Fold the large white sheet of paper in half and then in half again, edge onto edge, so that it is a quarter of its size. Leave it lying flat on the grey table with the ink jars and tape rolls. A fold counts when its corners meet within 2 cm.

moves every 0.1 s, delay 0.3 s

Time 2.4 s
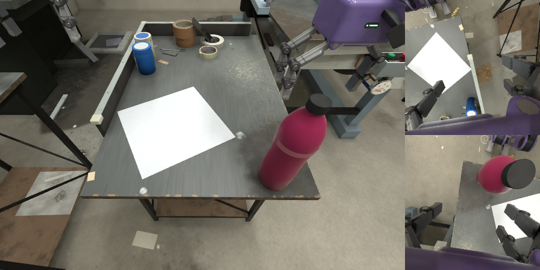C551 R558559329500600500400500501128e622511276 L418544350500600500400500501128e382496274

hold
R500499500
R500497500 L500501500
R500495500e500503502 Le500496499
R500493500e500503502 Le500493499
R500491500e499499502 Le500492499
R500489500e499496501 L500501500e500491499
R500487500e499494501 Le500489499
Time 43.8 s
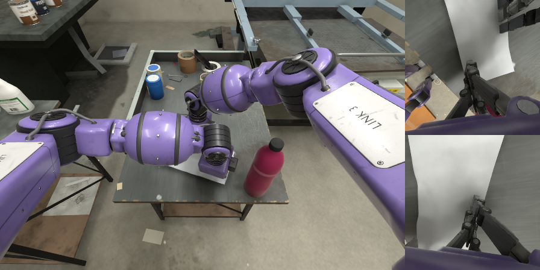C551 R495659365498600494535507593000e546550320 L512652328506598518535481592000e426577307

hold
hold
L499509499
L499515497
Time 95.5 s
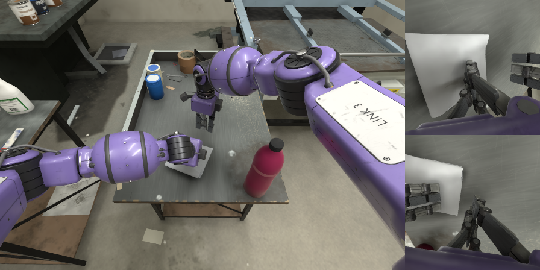C551 R498646377498600494537507593000e546547321 L492656354513585552521447582000e408584292

R495515486
R498516495
R499517499
R500517499
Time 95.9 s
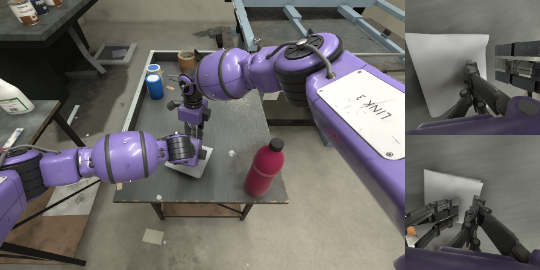C551 R491649368498600494537507593000e545545321 L492656354513585552521447582000e408584292

R500518499
R500519499 L500497500
R500512500 L498485496
R500504500 L495473492499500500500
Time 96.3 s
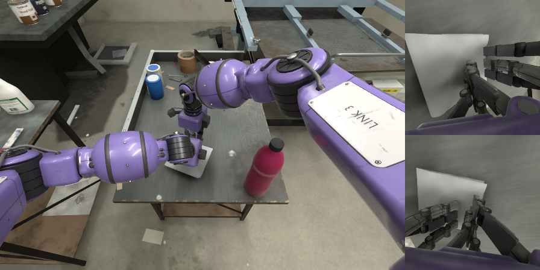C551 R491657367497600493537507593000e543551320 L492656354513585552521447582000e408584292

L487476489495503502500
L479485488491507503500
L475490487489509503500
L475491487488509504500
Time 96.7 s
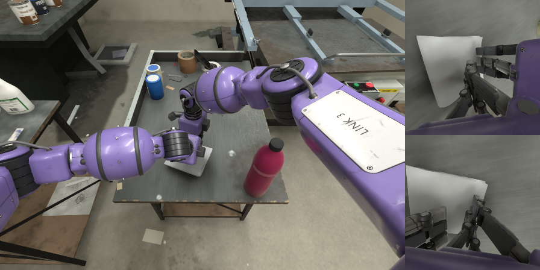C551 R491659367497600494537507593000e542554319 L490648351513586549523449583000e403579293

L477497489487506505500
L478504490485502506500
L479506491485500506500e500486508
L480505492486500506500
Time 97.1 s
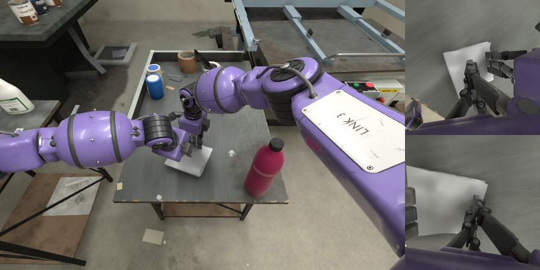C551 R491659367497600494537507593000e542554319 L479644346513594532535466587000e396569293

L488502495491500503500
L497501498
hold
hold
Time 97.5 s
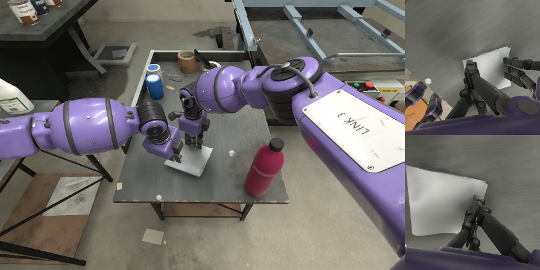C551 R491659367497600494537507593000e542553319 L471646342506599514537485592000e395564295

hold
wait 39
L499518500
L499534500
L499533499
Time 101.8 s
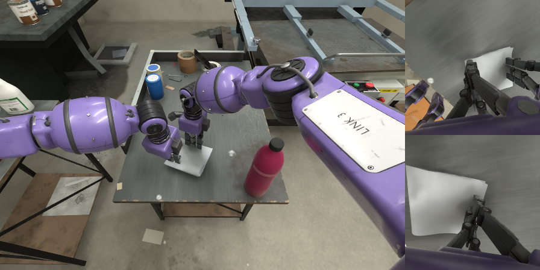C551 R491659367497600494537507593000e542553319 L472646342506599513537486592000e396564296

L500522500
L500512500
L500504500
L500494500
